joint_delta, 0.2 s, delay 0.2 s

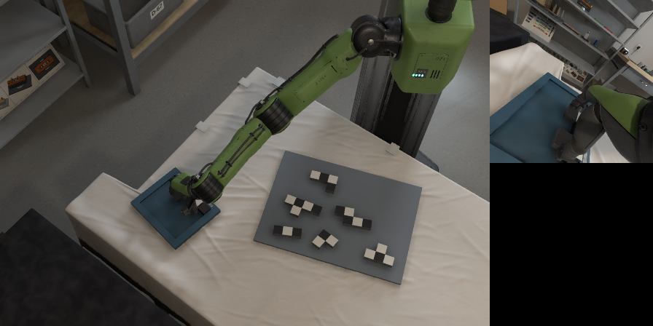R joints 34 46 44 -95 99, 403 -666 32, 1 -1 -100, -66 -75 0, 79, tips 16 1 125, 24 96 127, 6 94 126, -10 43 56. Torso joints 629. Base. Camera 1287 -380 1753, -51 -6 -86, -9 100 -1

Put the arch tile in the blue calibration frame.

R498497501497507485t500520500i499495501m500485499r500500500 B500500500
